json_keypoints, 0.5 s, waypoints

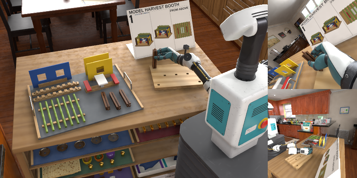R 703 -128 107, 48 86 -19, 88 -47 8, 15, tips 15 30 124, 21 60 126, 4 60 125, -13 59 121, -28 57 109. Base. Camera -509 707 1076, 67 -38 -64, -51 -86 -2
{"arm": {"points": [645.7, -230.9, 129.9, 687.3, -119.7, 105.1, 718.3, -136.2, 108.1], "thumb": [14.6, 29.7, 124.1], "index": [20.8, 59.7, 125.8], "middle": [3.7, 60.2, 124.7], "ring": [-13.2, 59.1, 121.0], "little": [-28.0, 57.1, 109.1]}, "base": [0.0, 0.0, 0.000]}

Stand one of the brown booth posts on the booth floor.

{"arm": {"points": [644.2, -230.0, 118.6, 692.4, -122.3, 94.2, 710.4, -131.9, 96.0], "thumb": [14.8, 59.6, 112.3], "index": [19.9, 42.3, 118.9], "middle": [3.9, 53.2, 121.9], "ring": [-12.4, 52.7, 118.4], "little": [-27.9, 57.1, 109.1]}}
